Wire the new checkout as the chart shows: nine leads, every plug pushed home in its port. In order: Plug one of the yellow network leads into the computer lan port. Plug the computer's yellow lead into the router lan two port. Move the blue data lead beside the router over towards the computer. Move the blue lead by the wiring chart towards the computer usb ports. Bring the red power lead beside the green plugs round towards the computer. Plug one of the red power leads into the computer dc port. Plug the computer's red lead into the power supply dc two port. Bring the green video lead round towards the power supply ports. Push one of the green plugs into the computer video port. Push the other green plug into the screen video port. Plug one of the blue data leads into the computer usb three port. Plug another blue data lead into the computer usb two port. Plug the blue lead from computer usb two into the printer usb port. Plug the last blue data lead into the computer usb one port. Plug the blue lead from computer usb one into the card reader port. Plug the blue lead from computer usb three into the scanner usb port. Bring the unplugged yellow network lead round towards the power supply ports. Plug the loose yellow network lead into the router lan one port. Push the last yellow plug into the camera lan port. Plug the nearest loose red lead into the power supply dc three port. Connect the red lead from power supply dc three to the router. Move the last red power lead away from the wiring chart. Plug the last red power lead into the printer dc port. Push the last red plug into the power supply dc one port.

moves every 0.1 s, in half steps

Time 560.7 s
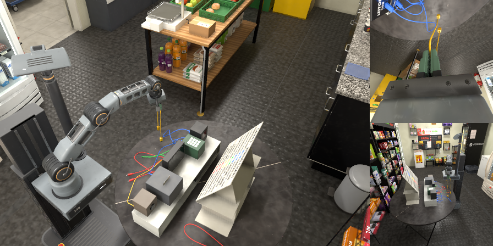C545 R464792578511599513407514467003e397744513

R507510509
R503506507
R502504502
R502502502500498498500
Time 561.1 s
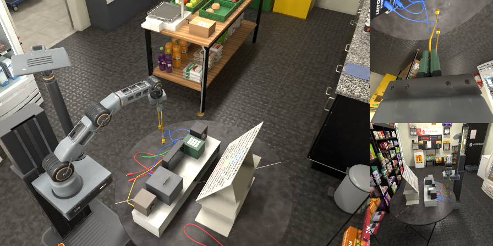C545 R465794579511599513407515466003e398746514

hold
R500500500500500500500
hold
hold
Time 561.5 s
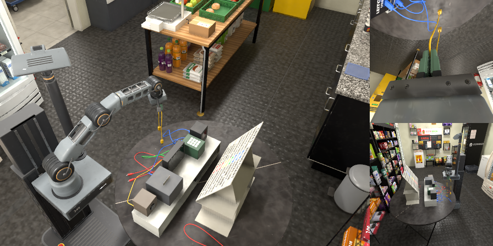C545 R465794579511599513407515466003e398746514

hold
R498498500
hold
hold
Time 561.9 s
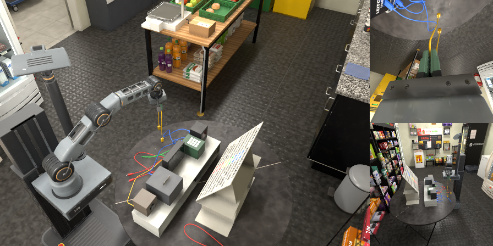C545 R465794579511599513407515466003e398746514

hold
hold
hold
hold
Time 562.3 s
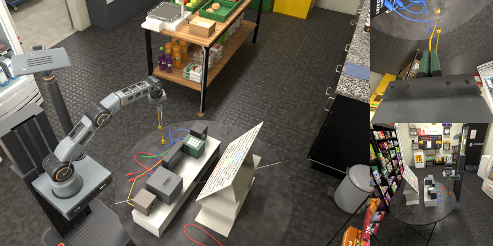C545 R465794579511599513407515466003e398746514

hold
hold
hold
hold
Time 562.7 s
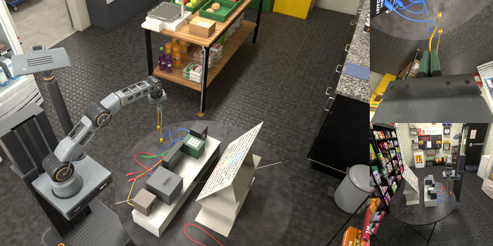C545 R465794579511599513407515466003e398746514

hold
hold
hold
hold
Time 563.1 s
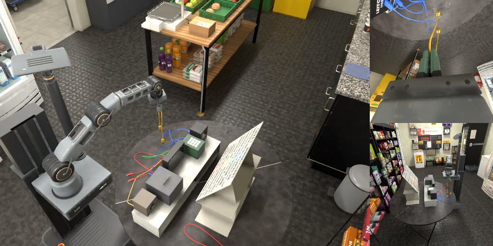C545 R465794579511599513407515466003e398746514

hold
hold
hold
hold
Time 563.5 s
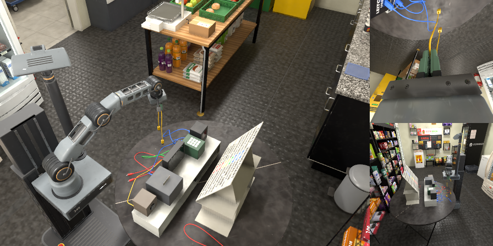C545 R465794579511599513407515466003e398746514

hold
hold
hold
hold
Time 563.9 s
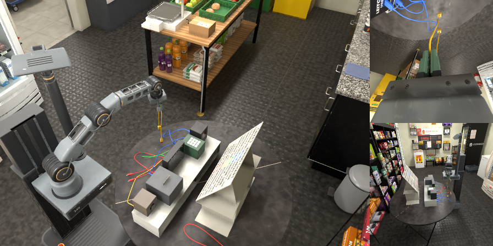C545 R465794579511599513407515466003e398746514

hold
hold
hold
hold
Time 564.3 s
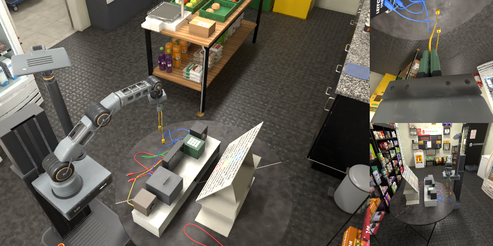C545 R465794579511599513407515466003e398746514

hold
hold
hold
hold
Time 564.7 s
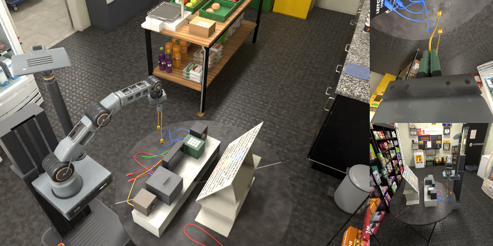C545 R465794579511599513407515466003e398746514

hold
hold
hold
hold
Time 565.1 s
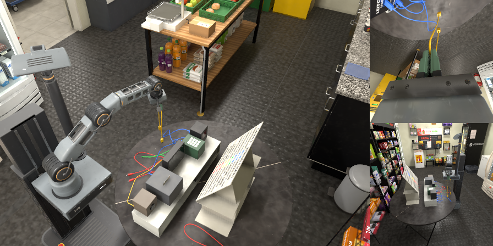C545 R465794579511599513407515466003e398746514

hold
hold
hold
hold
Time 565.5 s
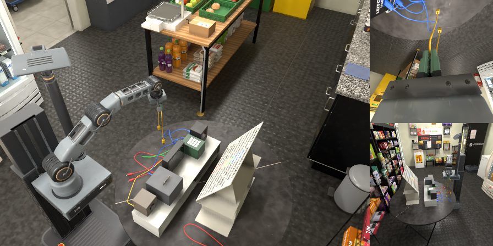C545 R465794579511599513407515466003e398746514

hold
hold
hold
hold
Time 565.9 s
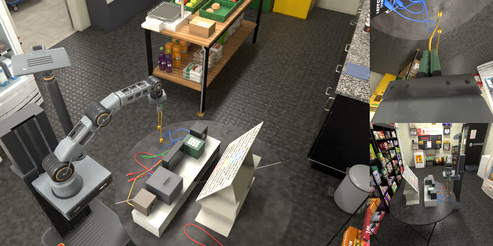C545 R465794579511599513407515466003e398746514

hold
hold
hold
hold
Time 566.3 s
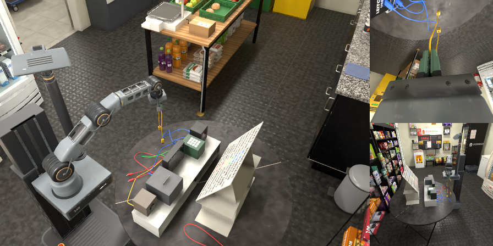C545 R465794579511599513407515466003e398746514

hold
hold
hold
hold
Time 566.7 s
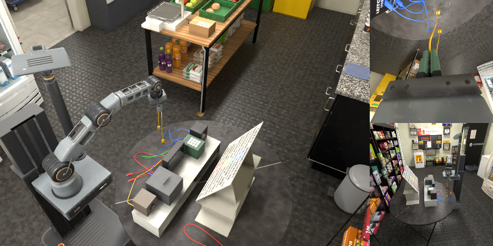C545 R465794579511599513407515466003e398746514

hold
hold
hold
hold
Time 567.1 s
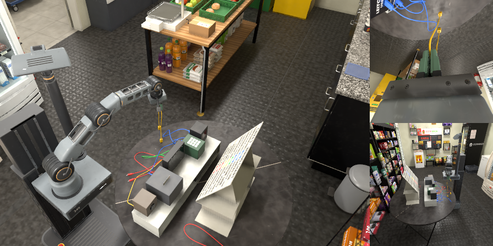C545 R465794579511599513407515466003e398746514

hold
hold
hold
hold
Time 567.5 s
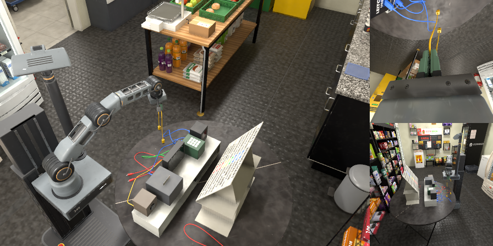C545 R465794579511599513407515466003e398746514

hold
hold
hold
hold
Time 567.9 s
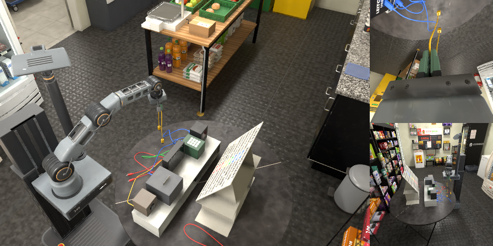C545 R465794579511599513407515466003e398746514

hold
hold
hold
R500500498
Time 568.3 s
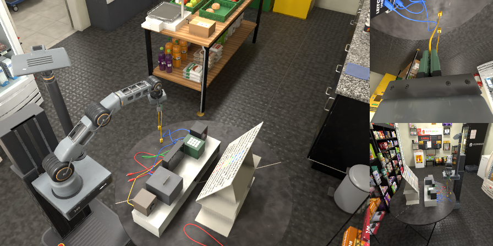C545 R465794579511599513407515466003e398746514

R502500498
R503498496
R503500496
R505500495
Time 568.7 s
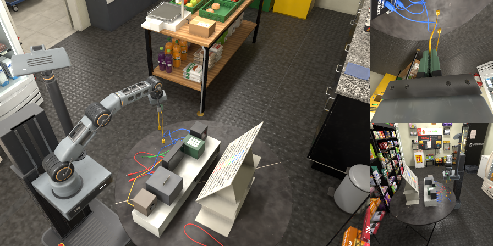C545 R466794578511599513407515466003e398746514

R505500493
R506500491
R506498491
R508498491
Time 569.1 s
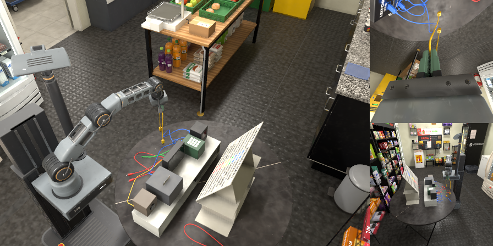C545 R467794577511599513407515466003e399746513

R508500491
R508502491
R506502491
R506504489
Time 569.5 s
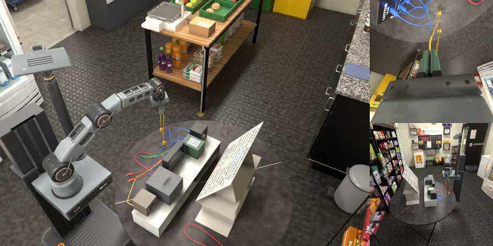C545 R469794575511599513407515466003e399746512

R506504491
R505506493
R503506494
R501508494
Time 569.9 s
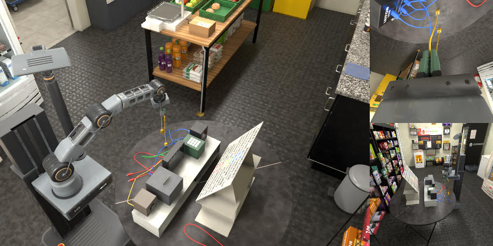C545 R470796573511599513407515466003e400745512

R501510494
R499510494
R497510493
R493512495
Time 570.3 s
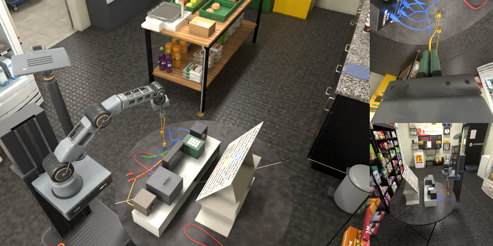C545 R469798572511599513407515466003e399744511

R491512494
R487514494
R483516493498498502500
R481516491
